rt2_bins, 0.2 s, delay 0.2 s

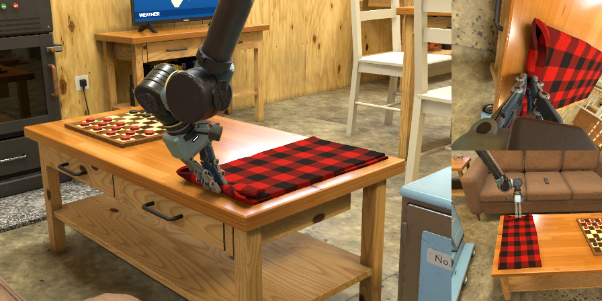R 305 -705 479, -50 -1 -87, -87 -1 50, 9. Camera 1083 277 903, -62 -74 -27, -76 65 -3

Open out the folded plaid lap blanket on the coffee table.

0 128 128 131 128 129 128 190
